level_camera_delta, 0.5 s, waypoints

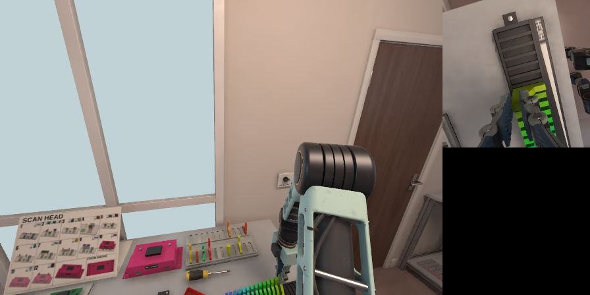R 243 664 432, 0 100 1, 18 1 -98, 13. Base. Camera 756, 0 28 96, 100 0 0

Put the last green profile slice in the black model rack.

R500505500500500500495
